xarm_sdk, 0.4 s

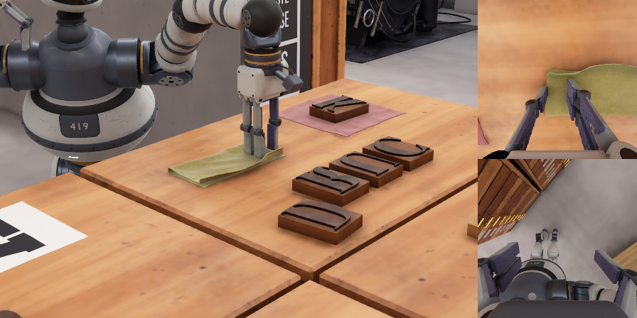R 280 -115 150, 0 0 -100, 0 -100 0, 120. L 508 419 21, 0 0 -100, 69 -73 0, 34. Camera 1858 372 529, -93 0 -37, 1 100 -2
right.set_servo_cartesian([279.9, -114.9, 149.7, -179.9, 0.1, 0.0])
right.set_gripper_position(850)
left.set_servo_cartesian([508.2, 418.6, 20.8, -180.0, -0.1, 43.4])
left.set_gripper_position(238)

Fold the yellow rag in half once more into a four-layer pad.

left.set_servo_cartesian([508.2, 418.5, 16.5, -180.0, -0.1, 43.4])
